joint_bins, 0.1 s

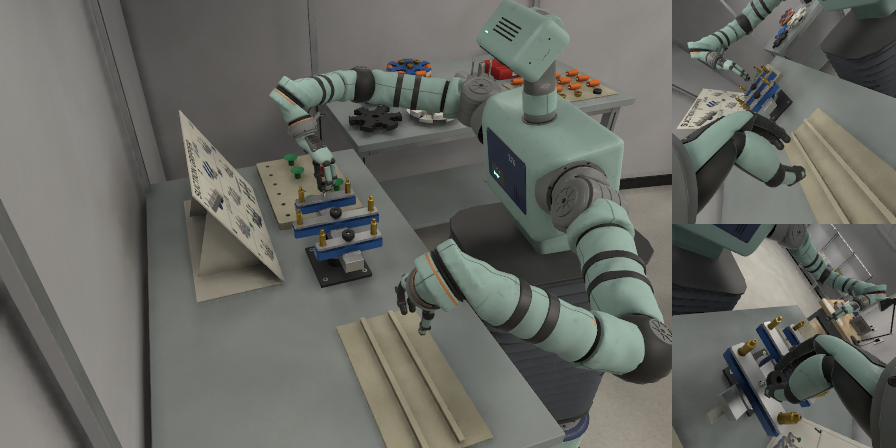R joints 97 50 -61 79 157 -103 -29, 520 -74 149, 0 0 -100, -41 91 0, 20, tips 13 22 106, 18 54 106, 4 54 106. L joints 39 82 -1 99 157 -115 -14, 442 356 139, 1 0 -100, -13 99 0, 36, tips 13 -15 104, 18 -64 105, 3 -63 105. Torso joints 181. Base. Camera 656 911 750, -13 -80 -58, -98 18 -3

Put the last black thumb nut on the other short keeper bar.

127 129 129 130 126 130 126 15 128 128 128 128 128 128 128 128 128 128 128 128 128 128 128 128 114 128 128 128 128 128 128 128 128 128 128 128 128 128
